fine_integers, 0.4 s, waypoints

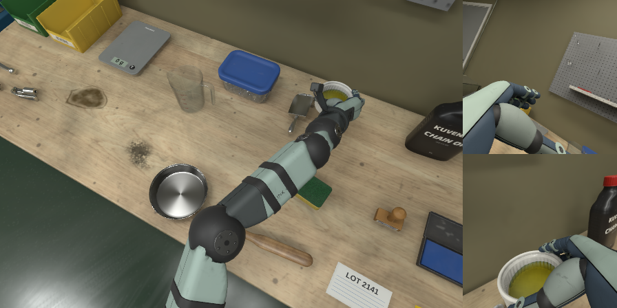R 570 -742 137, 82 -13 -56, -16 -99 0, 81, tips 13 -7 104, 19 87 105, 3 86 106, -10 84 102. L 433 78 338, 28 -96 -10, -92 -24 -30, 81, tips 13 10 103, 18 -89 104, 3 -89 105, -11 -90 102. Camera 196 -383 732, 44 -9 -89, -28 -96 -4
57009,-74170,13675,27067,-2190,14322,8060,1285,-739,10355,1862,8738,10473,283,8639,10564,-1046,8371,10232,43304,7802,33820,13641,-14002,15611,8060,1260,1027,10333,1775,-8897,10428,334,-8946,10526,-1057,-9014,10208

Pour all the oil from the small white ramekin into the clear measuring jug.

62265,-66208,17133,27884,1016,14909,6641,987,1259,10460,1493,5543,10672,517,7222,10568,-793,7671,10328,43352,7917,33794,13631,-13985,15625,8060,1259,1026,10332,1775,-8897,10428,334,-8946,10526,-1057,-9014,10208
